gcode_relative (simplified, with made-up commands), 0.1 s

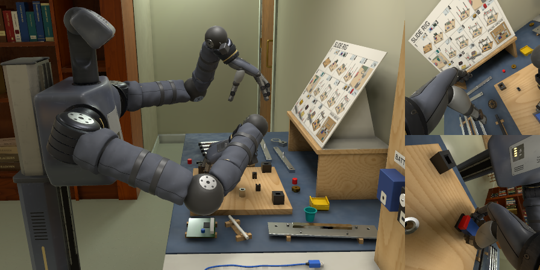R 421 41 860, 0 47 -88, -100 0 0, 29, tips 15 23 124, 23 67 125, 6 67 125, -10 43 56, -22 42 51. L 531 163 1080, 0 0 -100, -100 0 0, 96, tips 15 12 123, 21 -106 124, 4 -106 125, -13 -107 122, -28 -104 102. Base. Camera 362 -1112 1362, 1 95 -30, 100 -2 -2

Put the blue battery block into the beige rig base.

T1 G91 G1 X0.6 Y0.4 Z1.6 A0.0 B0.0 C0.0 S14.4
T1 M100 (thumb) -1.5 -8.7 1.6
T1 M100 (index) 0.1 4.5 1.0
T1 M100 (middle) 0.2 3.6 1.2
